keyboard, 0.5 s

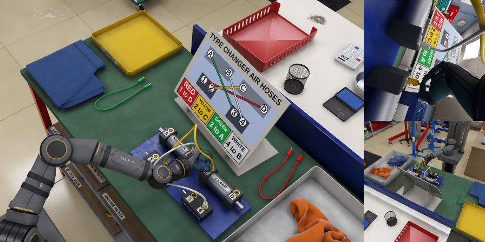R 151 1216 750, 88 47 -4, 14 -19 97, 0, tips 13 31 91, 16 45 92, 6 38 54. Base. Camera 1315, 3 80 61, 100 -4 0

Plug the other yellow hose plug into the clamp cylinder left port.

> d1 f5 thumb -1 -10 3 index -2 12 2 middle 0 0 5
